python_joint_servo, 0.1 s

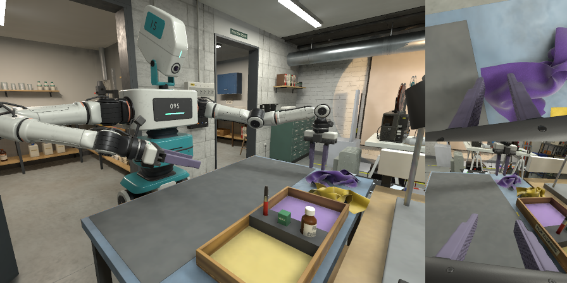R joints 86 85 -103 133 -37 21 -70, 384 -108 161, 32 88 -34, 94 -34 1, 64. L joints 74 30 -28 31 36 -102 -103, 606 462 51, 0 0 -100, 100 -1 0, 40. Torso joints 357. Base. Camera 892 -532 364, -68 70 -20, 72 70 -1
right.servo_j([1.509, 1.479, -1.796, 2.329, -0.653, 0.365, -1.225])
right.gripper.move(0.064)
left.servo_j([1.299, 0.515, -0.488, 0.537, 0.620, -1.775, -1.801])
left.gripper.move(0.040)
torso.move(0.357)
base.move(0.000, 0.000, 0.000)

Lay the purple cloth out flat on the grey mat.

right.servo_j([1.510, 1.479, -1.797, 2.330, -0.655, 0.364, -1.223])
left.servo_j([1.297, 0.515, -0.487, 0.532, 0.618, -1.770, -1.794])
left.gripper.move(0.050)
